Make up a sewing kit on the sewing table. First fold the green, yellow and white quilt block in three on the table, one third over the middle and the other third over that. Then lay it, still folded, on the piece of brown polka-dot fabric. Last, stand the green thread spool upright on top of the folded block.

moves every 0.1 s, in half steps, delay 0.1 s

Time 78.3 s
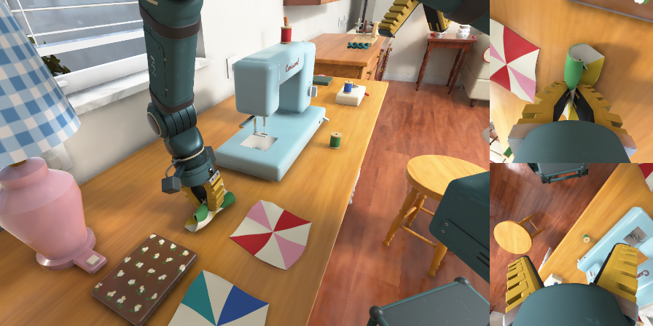C533 R583527402500600500404500472087e648438364 L476598358524597490411526538001e494482323

hold
hold
hold
hold
hold
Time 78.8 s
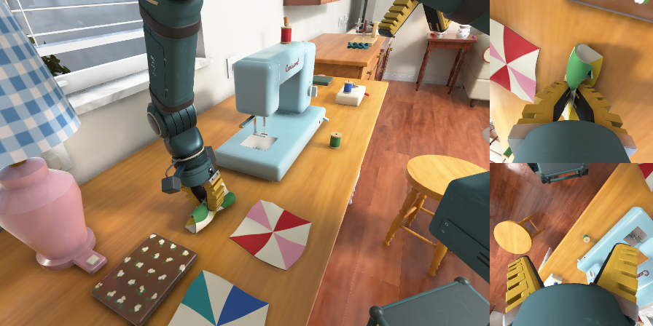C533 R583527402500600500404500472087e648438364 L476598358524597490411526538001e494482323

hold
hold
hold
hold
hold
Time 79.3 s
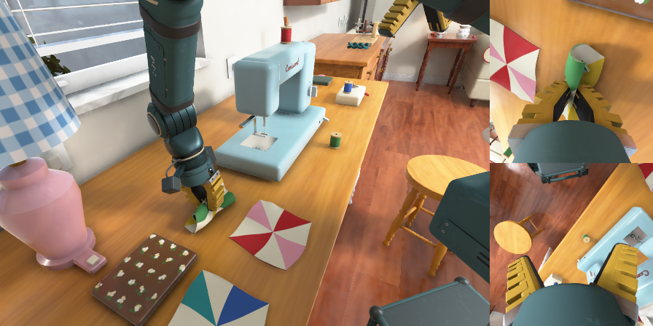C533 R583527402500600500404500472087e648438364 L476598358524597490411526538001e494482323

hold
hold
hold
hold
hold
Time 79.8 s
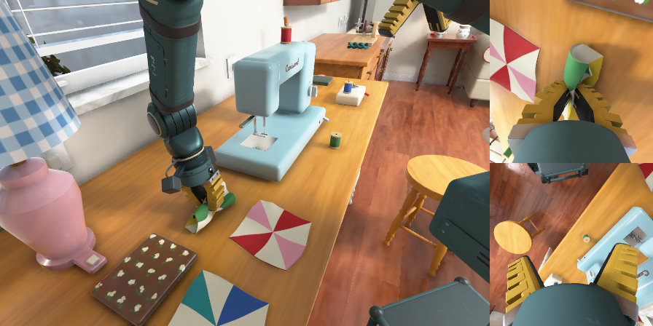C533 R583527402500600500404500472087e648438364 L476598358524597490411526538001e494482323

hold
L498496501497504493500
L498492501492508486500
L498490501490510480500
L499488503488512475500
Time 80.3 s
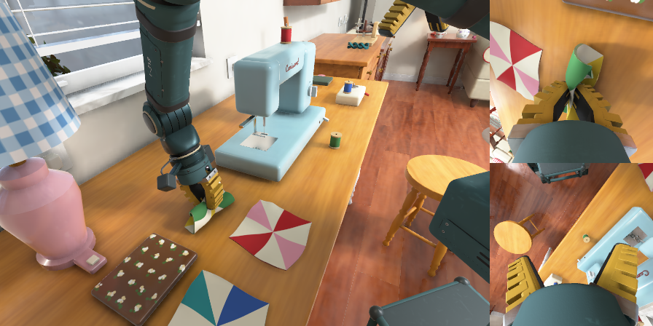C533 R583527402500600500404500472087e648438364 L476597358530594486415533540001e493484323

L499490503488514473500
L496494501487514471500
L498498501487514471500
L498502501487514471500
L499504503488514473500
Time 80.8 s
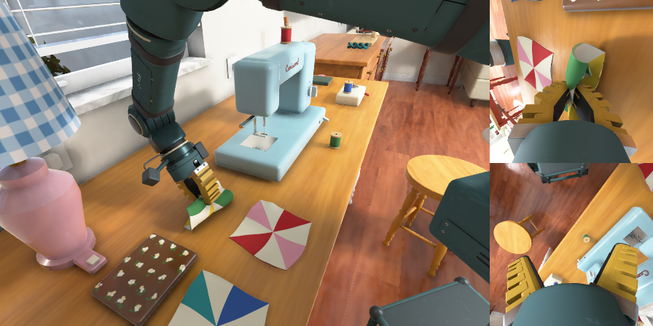C533 R583527402500600500404500472087e648438364 L476595359550582471431557545001e491494326

L497508503488514473500
L496510506488514473500
L494512507488514475500
L494512507490512480500
L496508506493508488500
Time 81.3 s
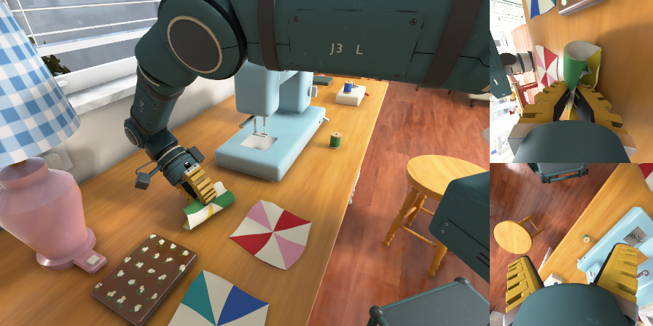C533 R583527402500600500404500472087e648438364 L474597360563565457453576545001e491512333

L499506503497504493500
hold
hold
hold
hold
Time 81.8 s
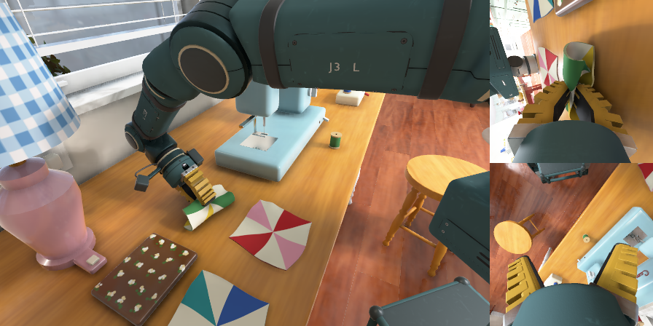C533 R583527402500600500404500472087e648438364 L474598360564561454458579545001e492518335

hold
hold
hold
hold
hold
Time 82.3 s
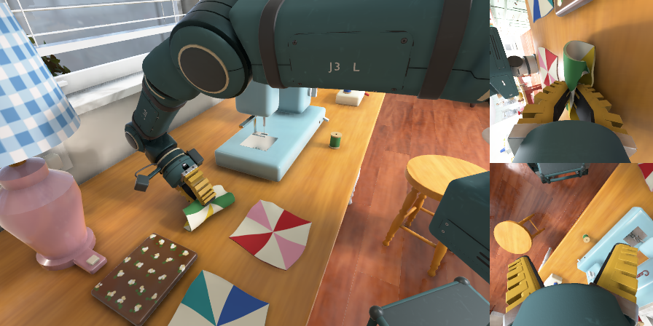C533 R583527402500600500404500472087e648438364 L474598360564561454458579545001e492518335

L503498497500502500500
L508496493500504500500
L512496491500506500500
L514498491500508500500
L512500491500508500500
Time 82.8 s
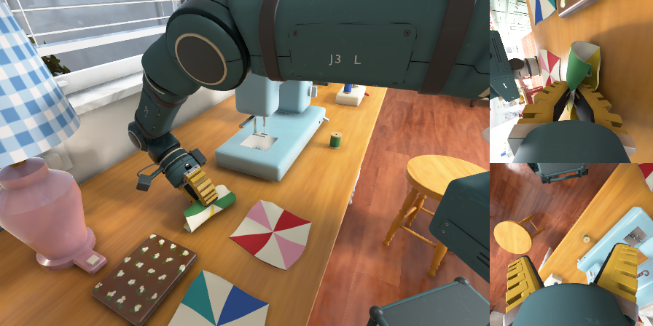C533 R583527402500600500404500472087e648438364 L476597359563561452459579546001e491516335

L510502492500506500500
hold
hold
hold
hold
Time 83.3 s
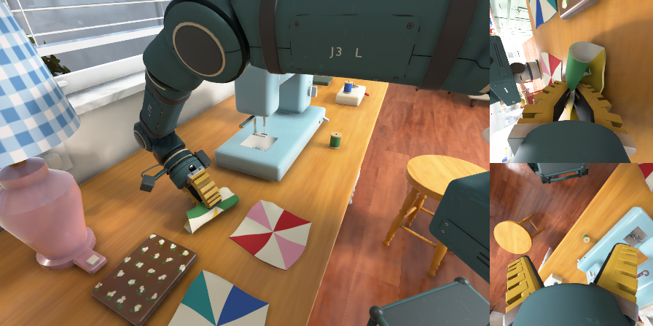C533 R583527402500600500404500472087e648438364 L477597358561561449461579547001e491513335

hold
hold
hold
hold
hold
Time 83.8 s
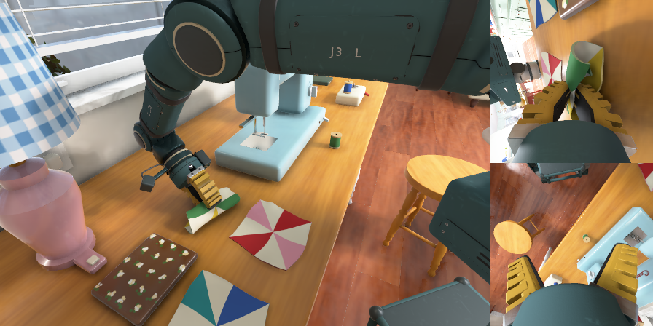C533 R583527402500600500404500472087e648438364 L477597358561561449461579547001e491513335

hold
hold
hold
hold
hold
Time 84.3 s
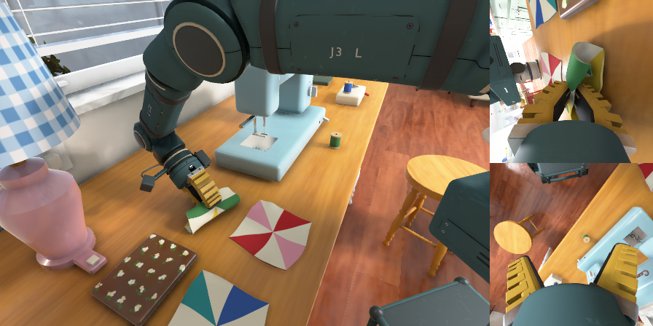C533 R583527402500600500404500472087e648438364 L477597358561561449461579547001e491513335

hold
hold
hold
hold
hold
